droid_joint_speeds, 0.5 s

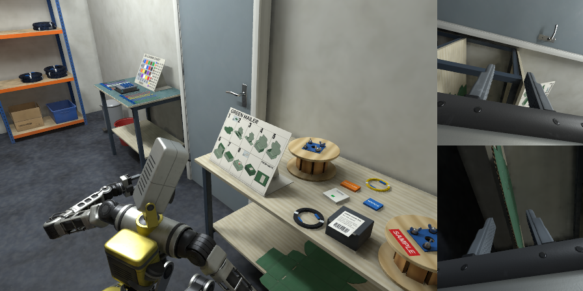R joints 7 47 -84 70 108 85 64, 335 -398 304, 95 -31 -1, 1 0 100, 51. L joints -52 57 47 120 -26 20 4, 419 394 684, 91 -41 0, 0 0 100, 50. Torso joints 34. Base. Camera -616 -690 1620, 77 45 -46, 49 -87 -2

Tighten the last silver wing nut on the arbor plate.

[-0.26, 0.37, -0.09, 0.26, -0.17, 0.05, 0.19, 0.21, 0.00, 0.00, 0.00, 0.00, 0.00, 0.00, 0.00, 0.55, -0.001, 0.000, 0.000, 0.000]
